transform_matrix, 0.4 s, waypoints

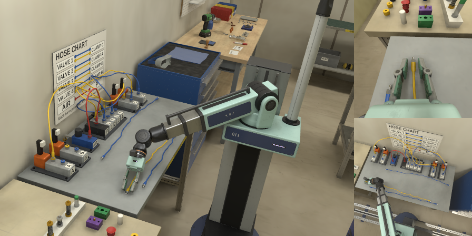R 559 -428 22, 81 8 -58, 10 -100 0, 25. Base. Camera 1712 34 1020, -86 -22 -46, -31 94 12
matrix: 0.573 0.100 0.814 0.559 0.056 -0.995 0.083 -0.428 0.818 -0.002 -0.575 0.022; gripper: 0.025
base: 0.000 0.000 0.000

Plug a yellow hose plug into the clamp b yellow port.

matrix: 0.574 0.101 0.813 0.560 0.057 -0.995 0.083 -0.427 0.817 -0.001 -0.576 0.018
